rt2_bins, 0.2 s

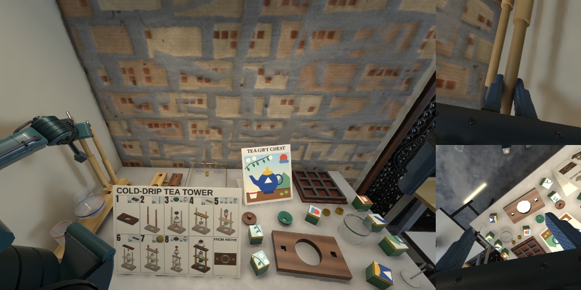R 376 -180 504, 0 0 -100, 0 100 0, 110. L 356 737 367, 50 71 -50, -82 57 0, 17. Base. Head 27 33. Camera 109 41 677, 74 38 -55, 46 -89 0

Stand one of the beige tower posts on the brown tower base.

0 128 128 128 128 128 128 0 132 119 136 128 128 125 254 128 128 128 128 128
